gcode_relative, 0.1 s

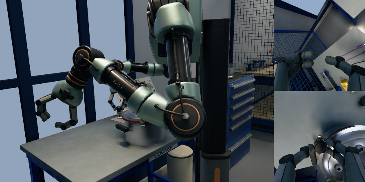R 323 -342 193, 0 0 -100, -81 -58 0, 28, tips 0 -22 145, 12 23 147, -12 22 147. L 437 281 320, 58 0 -81, -81 0 -58, 25, tips 0 22 130, 12 -20 131, -12 -20 130. Base. Camera 116 968 556, 7 -98 -20, -100 -7 -4

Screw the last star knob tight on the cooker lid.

T1 G91 G1 X-0.1 Y-0.1 Z-0.5 A0.0 B0.0 C1.5 S29.5
T1 M100 (thumb) 0.0 -2.2 0.5
T1 M100 (index) 0.0 2.2 0.6
T1 M100 (middle) 0.0 2.3 0.5
